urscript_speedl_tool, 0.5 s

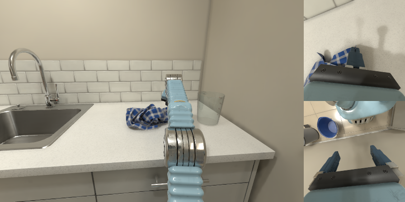R 353 262 -201, 0 100 0, -9 0 100, 94. L 107 255 725, 5 75 66, 90 24 -35, 2. Camera 1203, 0 29 96, 100 0 0

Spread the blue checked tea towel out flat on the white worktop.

speedl(in_tool([0.000, 0.000, 0.000, 0.00, 0.00, 0.00]), a=5) # right
rq_move(0) # right
speedl(in_tool([0.024, -0.026, 0.064, -0.22, 0.31, -0.38]), a=5) # left
rq_move(162) # left
